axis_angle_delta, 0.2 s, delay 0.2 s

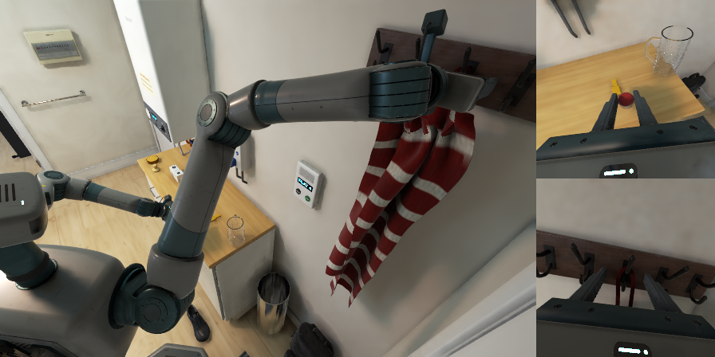R 373 -812 954, 70 -71 -10, -71 -70 5, 86. L 654 -47 114, 44 -63 -65, -82 -57 0, 36. Camera -157 -482 1099, 77 6 -64, 10 -99 3

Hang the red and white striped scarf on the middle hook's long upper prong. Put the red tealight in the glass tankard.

right position: -2.6 2.5 0.0; rotation: 0.97 0.23 -0.04 0.1
left position: 0.0 0.0 0.0; gripper: 2.9
